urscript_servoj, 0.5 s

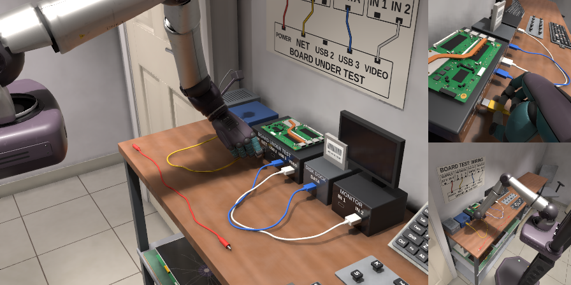R joints 2 76 30 85 82 -67 1, 607 43 23, 39 -1 -92, 2 -100 2, 3, tips 18 34 107, 18 59 108, 6 45 63, -10 42 56, -22 42 51. Torso joints 852. Base. Camera 45 -872 637, 39 79 -47, 88 -47 -5
servoj([0.0393, 1.3248, 0.5237, 1.4869, 1.4290, -1.1627, 0.0242])
rq_move(246)
set_thumb([0.018, 0.034, 0.107])
set_index([0.018, 0.059, 0.108])
set_middle([0.006, 0.045, 0.063])
set_ring([-0.010, 0.042, 0.056])
set_little([-0.022, 0.042, 0.051])
set_torso([0.852])
set_base([0.000, 0.000, 0.0000])

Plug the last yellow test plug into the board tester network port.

servoj([0.0397, 1.3378, 0.5295, 1.4398, 1.4458, -1.1606, -0.0083])
rq_move(255)
set_thumb([0.020, 0.055, 0.094])
set_index([0.022, 0.039, 0.094])
set_base([0.000, 0.000, -0.0001])
